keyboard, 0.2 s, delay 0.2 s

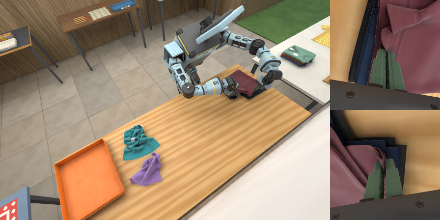R 490 1022 837, 37 90 23, -71 43 -56, 5. L 690 1011 870, -16 96 25, -58 -29 76, 2. Base. Camera 1874, -7 82 56, 100 8 0

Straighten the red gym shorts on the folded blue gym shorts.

R> z2 L> x2
